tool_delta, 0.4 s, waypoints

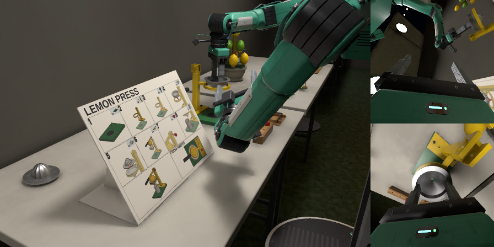R 130 316 1245, -1 100 1, -27 -1 96, 63. L 155 251 925, 14 -47 87, -77 51 40, 110. Base. Camera 500, 0 39 92, 100 0 0

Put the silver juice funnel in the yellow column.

R501500499501500500512 L501500500500499501500 B500500500
